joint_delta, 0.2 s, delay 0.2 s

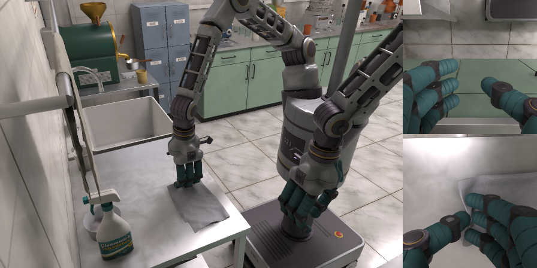R joints -19 57 -8 92 -27 40 -54, 703 -26 901, 0 -7 -100, 0 100 -7, 0, tips 0 -13 231, 37 5 232, 0 15 237, -37 1 232. L joints 47 19 25 131 -52 35 21, 449 404 991, 0 0 -100, -100 0 0, 39, tips 0 35 232, 37 -33 235, 0 -33 235, -37 -32 234. Torso joints 177. Camera 1034 856 1695, -36 -78 -52, -91 42 0

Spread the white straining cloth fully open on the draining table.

R500500500500500500500513t500487500i500520502m500510497r500523503 L500500500500500500500501t500500499i500500500m500500500r500499500
